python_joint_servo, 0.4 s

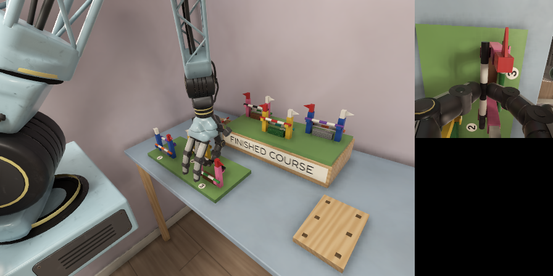R joints 24 33 33 134 -48 26 -129, 511 37 102, -1 -2 -100, -100 1 1, 4, tips 0 -15 175, 30 95 176, 0 12 177, -30 95 176. Torso joints 499. Base. Camera 114 -432 544, 56 66 -50, 72 -69 -12
arm.servo_j([0.412, 0.582, 0.579, 2.339, -0.836, 0.446, -2.255])
arm.gripper.move(0.004)
arm.move_thumb(0.000, -0.015, 0.175)
arm.move_index(0.030, 0.095, 0.176)
arm.move_middle(0.000, 0.012, 0.177)
arm.move_ring(-0.030, 0.095, 0.176)
torso.move(0.499)
base.move(0.000, 0.000, 0.000)

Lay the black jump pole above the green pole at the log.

arm.servo_j([0.373, 0.575, 0.556, 2.340, -0.850, 0.458, -2.214])
arm.gripper.move(0.000)
arm.move_thumb(0.000, -0.003, 0.169)
arm.move_middle(0.000, -0.006, 0.169)
